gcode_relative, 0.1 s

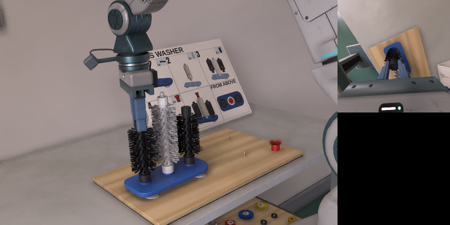R 510 164 173, 0 0 -100, 100 -10 0, 23. Camera -234 418 434, 88 -38 -29, -42 -91 -7

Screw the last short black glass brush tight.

G91 G1 X0.0 Y0.0 Z0.0 A0.0 B0.0 C-5.1 S17.5
